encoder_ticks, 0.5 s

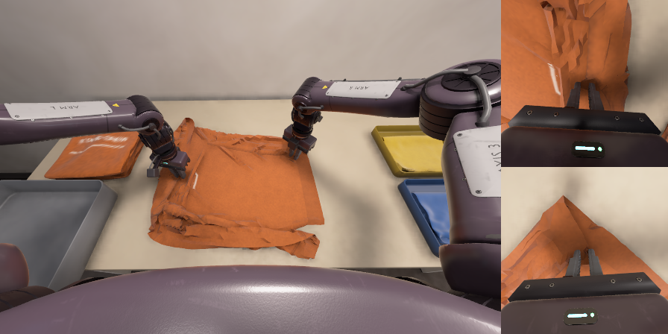R joints 100 21 -126 71 -62 18 7, 580 -185 19, 0 0 -100, -70 -71 0, 15. L joints 104 46 -127 97 -62 7 -53, 488 257 22, 0 0 -100, 21 98 0, 15. Torso joints 687. Base. Head 0 55. Camera 127 -13 590, 57 1 -82, 0 -100 -1
3180,2289,613,2858,1347,2251,2123,15,3234,2572,604,3151,1342,2126,1450,15,687,0,0,2048,2047,2674

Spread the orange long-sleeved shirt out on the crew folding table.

3177,2280,616,2846,1346,2256,2124,6,3235,2576,602,3148,1341,2127,1443,7,687,0,0,2048,2047,2674
